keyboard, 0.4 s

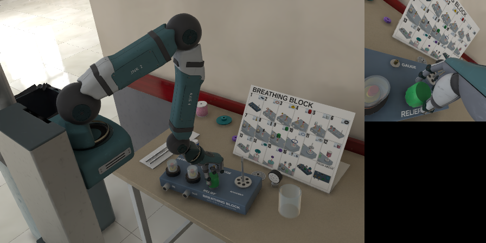R 6 898 1001, 0 100 0, 93 0 37, 17, tips -4 23 125, 34 66 125, 6 44 69. Base. Camera 996, -6 54 84, 99 12 0

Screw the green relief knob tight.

> x15 thumb 7 0 0 index -5 -2 -1
